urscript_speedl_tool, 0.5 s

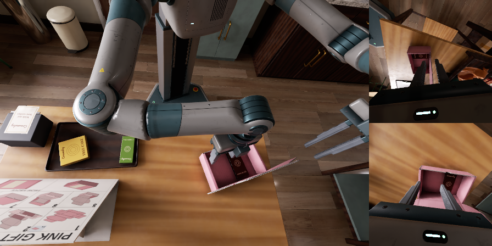R 193 557 146, 4 99 -10, 95 -1 32, 66. L 449 449 149, -37 90 -21, 47 0 -88, 30. Base. Camera 1482, 10 90 44, 99 -11 0

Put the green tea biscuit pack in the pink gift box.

speedl(in_tool([0.076, -0.168, -0.006, 0.02, 0.03, 0.11]), a=5) # right
rq_move(123) # right
speedl(in_tool([-0.001, 0.000, 0.000, 0.00, 0.00, 0.00]), a=5) # left
rq_move(195) # left
set_base([0.000, 0.000, 0.000])
